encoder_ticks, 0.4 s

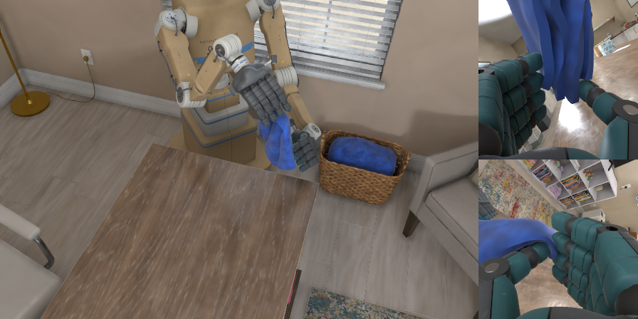R joints 71 21 91 25 -95 35, 774 -134 1153, 82 24 -53, 58 -28 77, 0, tips 0 -25 177, 43 2 183, 14 2 183, -14 2 183, -43 1 183. L joints 47 1 47 128 -45 -63, 786 -51 896, 59 -73 34, -50 -66 -56, 44, tips 0 39 181, 43 -31 184, 14 -31 184, -14 -31 184, -43 -31 184. Torso joints 367. Camera 1728 -751 2145, -61 31 -73, 45 89 0
2857,2284,3089,2331,963,2449,0,0,-25,177,43,2,183,14,2,183,-14,2,183,-43,1,183,2577,2059,2579,3502,1532,1327,44,0,39,181,43,-31,184,14,-31,184,-14,-31,184,-43,-31,184,367

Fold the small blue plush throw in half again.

2857,2285,3089,2332,964,2449,0,0,-8,171,43,-7,179,14,-7,179,-14,-7,179,-43,-7,179,2570,2054,2584,3499,1533,1323,29,0,32,181,43,-21,184,14,-21,184,-14,-21,184,-43,-21,184,367
